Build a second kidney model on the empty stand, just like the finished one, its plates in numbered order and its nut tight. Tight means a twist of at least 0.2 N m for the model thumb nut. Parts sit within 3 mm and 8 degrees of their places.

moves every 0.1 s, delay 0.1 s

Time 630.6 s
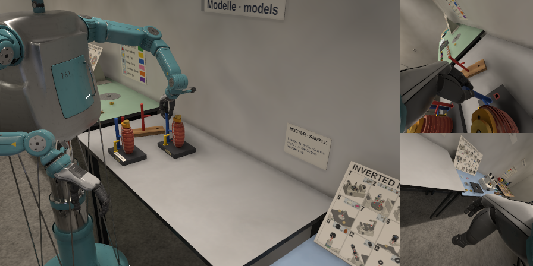C524 R423644446501600500597499475065t515507625i521587626m504587625e328586438 L460648631498600500563501423001t516462624i521448624m504444626e441561656

Lm500507497
Lt499492497
hold
L500503500m501508496
L500504500
L500504500
L500504500i499501500m500507497
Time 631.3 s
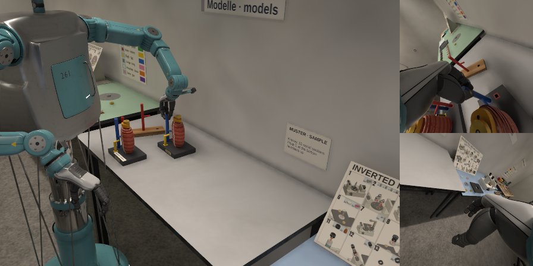C524 R423644446501600500597499475065t515507625i521587626m504587625e328586438 L460648631498600500563501423000t516462623i521449624m504444626e441561655

L500504500
Li500501500m501508497
Lm501509496
hold
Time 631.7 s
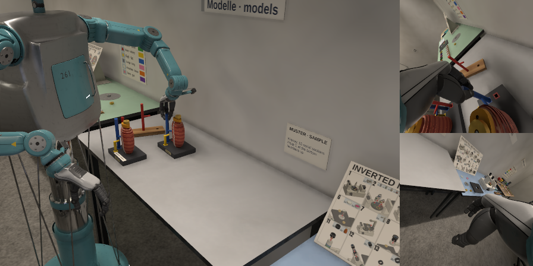C524 R423644446501600500597499475065t515507625i521587626m504587625e328586438 L460649631498600500563501423000t516461623i521449625m504444626e441562655

hold
L500501500
L500500500
L500499500
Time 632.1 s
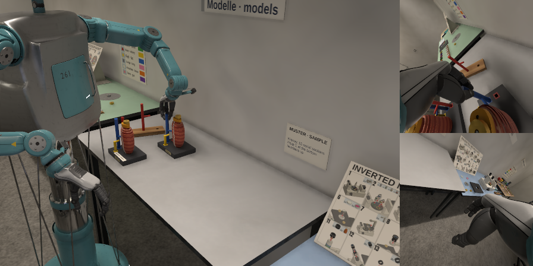C524 R423644446501600500597499475065t515507625i521587626m504587625e328586438 L460649631498600500563501423000t516461623i521449625m503444626e441562655

L500498500
hold
Lt498493498m501510495
hold
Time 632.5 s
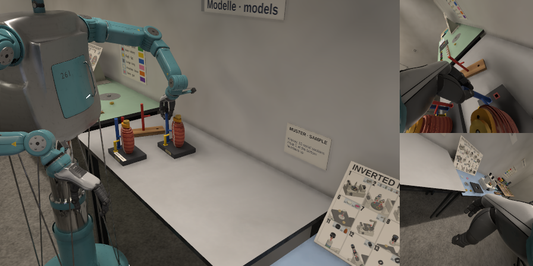C524 R423644446501600500597499475065t515507625i521587626m504587625e328586438 L460648631498600500563501423000t516461623i521449625m503444626e441561656

hold
L500501500
L500502500t498495498m501507496
Lt499498500m500502499
Lt500501500i500499500m500499500
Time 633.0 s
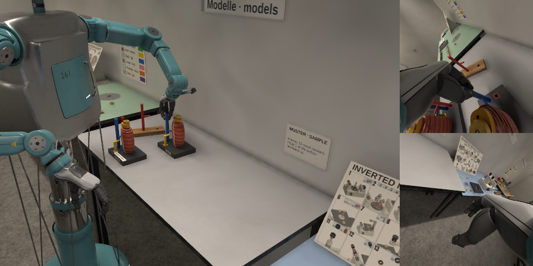C524 R423644446501600500597499475065t515507625i521587626m504587625e328586438 L460649631498600500563501423000t516462624i521449625m503444626e441562655

Lt500501500i500498500m500498500
Lt500502500i500497500m500498500
Lt500503500i500497500m500498500
Lt500504500i500496500m500496500
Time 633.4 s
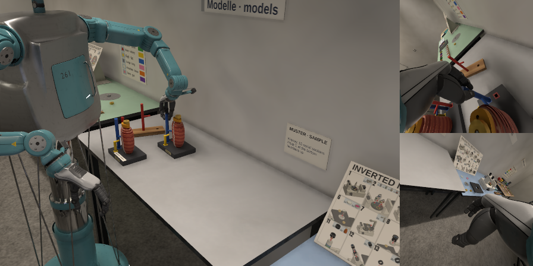C524 R423644446501600500597499475065t515507625i521587626m504587625e328586438 L460649631498600500563501423005t516464624i521446624m503442626e441562655

Li500496500m500496500
Li500495500
Lt499501501i500495501m501499500
Lt499503501i500494501m501498500
